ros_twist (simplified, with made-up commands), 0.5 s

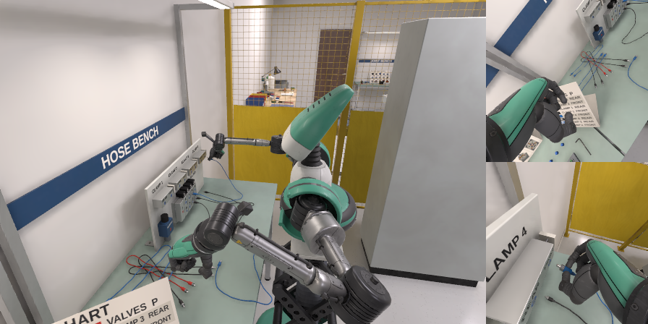R 589 -544 218, 47 0 -88, -7 -100 -4, 1, tips 18 35 106, 19 56 107, 6 45 62, -10 43 55, -22 42 50. L 290 482 380, 0 0 -100, -91 42 0, 10, tips 17 -29 107, 18 -65 108, 6 -44 74, -10 -40 66, -21 -39 60. Base. Camera 77 950 886, 18 -90 -40, -98 -20 -1

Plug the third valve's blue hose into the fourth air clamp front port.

right_twist: {linear: {x: 0.000, y: 0.000, z: 0.000}, angular: {x: 0.00, y: 0.00, z: 0.00}}
right_gripper: {position: 0.000}
right_thumb: {thumb_x: 0.000, thumb_y: 0.000, thumb_z: 0.000}
right_index: {index_x: 0.000, index_y: 0.000, index_z: 0.000}
right_middle: {middle_x: 0.000, middle_y: 0.000, middle_z: 0.000}
right_ring: {ring_x: 0.000, ring_y: 0.000, ring_z: 0.000}
right_little: {little_x: -0.001, little_y: -0.002, little_z: 0.002}
left_twist: {linear: {x: 0.000, y: 0.000, z: 0.000}, angular: {x: 0.00, y: 0.00, z: 0.00}}
left_gripper: {position: 0.010}
left_thumb: {thumb_x: 0.000, thumb_y: 0.000, thumb_z: 0.000}
left_index: {index_x: 0.000, index_y: 0.000, index_z: 0.000}
left_middle: {middle_x: 0.000, middle_y: 0.000, middle_z: 0.000}
left_ring: {ring_x: 0.000, ring_y: 0.000, ring_z: 0.000}
left_little: {little_x: 0.000, little_y: 0.000, little_z: 0.000}
cmd_vel: {linear: {x: 0.000, y: 0.000}, angular: {z: 0.000}}
